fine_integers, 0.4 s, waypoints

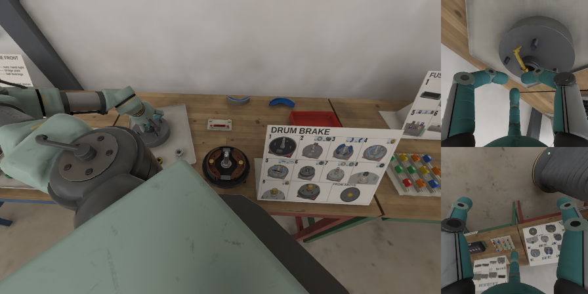R 363 -404 458, 0 0 -100, 0 100 0, 142, tips 0 -82 147, 71 41 147, -71 41 147. L 217 674 116, 30 41 -86, -75 -46 -48, 24, tips 0 20 133, 17 -10 133, -18 -10 133. Base. Head 48 54. Camera 72 55 676, 39 44 -81, 74 -67 0
36259,-40436,45833,-30,-31407,-6,14210,0,-8183,14668,7074,4073,14674,-7074,4073,14674,21726,67411,11627,-23045,12157,-1057,2441,0,2031,13295,1732,-1017,13265,-1757,-998,13276,0,0,0,8364,9420

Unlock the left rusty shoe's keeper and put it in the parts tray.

36260,-40447,45821,-27,-31409,-14,14210,0,-8180,14669,7073,4070,14675,-7073,4070,14675,22034,63914,13797,-26180,6421,543,2776,0,2228,13295,1930,-1116,13265,-1812,-1045,13273,-1,5,-4,8362,9420
